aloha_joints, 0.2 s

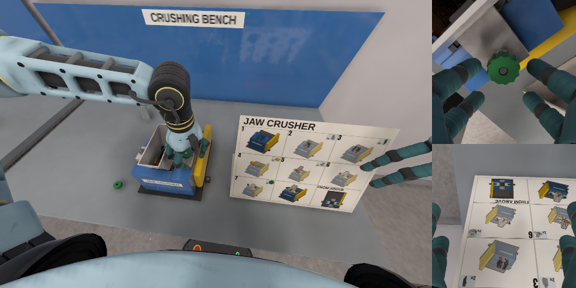R joints 90 99 -56 131 114 -115 -53, 284 -369 271, 0 0 -100, 0 100 0, 112, tips 19 -66 131, 19 66 131, -19 66 131, -19 -66 131. L joints -54 140 68 126 -67 76 37, 348 102 183, 0 0 -100, 75 -66 0, 40, tips 19 28 131, 19 -28 131, -19 -28 131, -19 28 131. Torso joints 630. Camera 127 5 543, 60 5 -80, 9 -100 0
[-0.946, 2.448, 1.187, 2.207, -1.164, 1.333, 0.647, 0.36, 0.019, 0.028, 0.131, 0.019, -0.028, 0.131, -0.019, -0.028, 0.131, -0.019, 0.028, 0.131, 1.571, 1.731, -0.984, 2.285, 1.982, -2.004, -0.926, 1.00, 0.019, -0.066, 0.131, 0.019, 0.066, 0.131, -0.019, 0.066, 0.131, -0.019, -0.066, 0.131, 0.630]

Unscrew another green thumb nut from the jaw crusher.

[-0.945, 2.448, 1.187, 2.207, -1.163, 1.333, 0.649, 0.18, 0.019, 0.017, 0.131, 0.019, -0.017, 0.131, -0.019, -0.023, 0.131, -0.019, 0.023, 0.131, 1.571, 1.731, -0.984, 2.285, 1.982, -2.004, -0.926, 1.00, 0.019, -0.066, 0.131, 0.019, 0.066, 0.131, -0.019, 0.066, 0.131, -0.019, -0.066, 0.131, 0.630]
